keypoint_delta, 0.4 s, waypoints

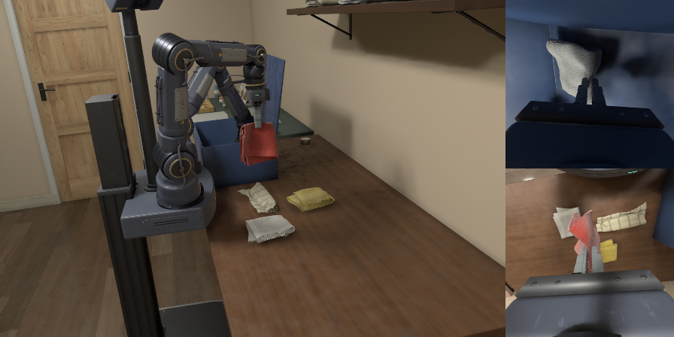R -12 361 1467, 0 100 0, -15 0 99, 8. L -99 666 2123, -13 81 57, 17 59 -79, 7. Base. Camera 711, -3 33 94, 100 8 0

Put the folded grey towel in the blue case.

R500500500499499505500499496 L500504500505518478495484523 B500500500
